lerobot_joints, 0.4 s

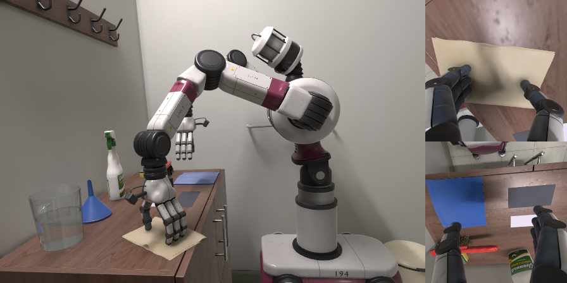R joints 145 -10 42 81 -26 -60 -39, 540 55 153, 0 0 -100, 0 100 0, 126, tips 0 -75 145, 23 74 147, 0 74 147, -23 74 147. L joints 130 -3 -42 95 54 -48 85, 533 457 18, 0 1 -100, 87 -50 0, 90, tips 0 54 145, 23 -53 147, 0 -53 146, -23 -53 146. Torso joints 168. Camera 278 1098 344, 15 -98 -14, -99 -14 -7
{"right_j1.pos": 145.0, "right_j2.pos": -10.1, "right_j3.pos": 41.8, "right_j4.pos": 81.0, "right_j5.pos": -25.9, "right_j6.pos": -60.3, "right_j7.pos": -39.0, "right_grip.pos": 100, "right_thumb_x.pos": 0.0, "right_thumb_y.pos": -75.3, "right_thumb_z.pos": 145.1, "right_index_x.pos": 23.0, "right_index_y.pos": 73.6, "right_index_z.pos": 146.7, "right_middle_x.pos": 0.0, "right_middle_y.pos": 73.6, "right_middle_z.pos": 146.7, "right_ring_x.pos": -23.0, "right_ring_y.pos": 73.6, "right_ring_z.pos": 146.7, "left_j1.pos": 129.7, "left_j2.pos": -3.4, "left_j3.pos": -42.4, "left_j4.pos": 95.4, "left_j5.pos": 54.3, "left_j6.pos": -47.9, "left_j7.pos": 85.2, "left_grip.pos": 71, "left_thumb_x.pos": 0.0, "left_thumb_y.pos": 54.3, "left_thumb_z.pos": 144.9, "left_index_x.pos": 23.0, "left_index_y.pos": -52.5, "left_index_z.pos": 146.9, "left_middle_x.pos": 0.0, "left_middle_y.pos": -53.1, "left_middle_z.pos": 146.5, "left_ring_x.pos": -23.0, "left_ring_y.pos": -53.3, "left_ring_z.pos": 146.5, "t1.pos": 168.1}

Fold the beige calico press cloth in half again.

{"right_j1.pos": 145.0, "right_j2.pos": -10.2, "right_j3.pos": 41.8, "right_j4.pos": 80.9, "right_j5.pos": -25.9, "right_j6.pos": -60.4, "right_j7.pos": -39.0, "right_grip.pos": 100, "right_thumb_x.pos": 0.0, "right_thumb_y.pos": -75.3, "right_thumb_z.pos": 145.1, "right_index_x.pos": 23.0, "right_index_y.pos": 73.6, "right_index_z.pos": 146.8, "right_middle_x.pos": 0.0, "right_middle_y.pos": 73.6, "right_middle_z.pos": 146.8, "right_ring_x.pos": -23.0, "right_ring_y.pos": 73.6, "right_ring_z.pos": 146.8, "left_j1.pos": 129.4, "left_j2.pos": -4.3, "left_j3.pos": -44.1, "left_j4.pos": 98.7, "left_j5.pos": 58.4, "left_j6.pos": -48.3, "left_j7.pos": 97.6, "left_grip.pos": 71, "left_thumb_x.pos": 0.0, "left_thumb_y.pos": 54.6, "left_thumb_z.pos": 144.9, "left_index_x.pos": 23.0, "left_index_y.pos": -52.9, "left_index_z.pos": 147.3, "left_middle_x.pos": 0.0, "left_middle_y.pos": -53.1, "left_middle_z.pos": 147.5, "left_ring_x.pos": -23.0, "left_ring_y.pos": -53.0, "left_ring_z.pos": 146.7, "t1.pos": 167.8}
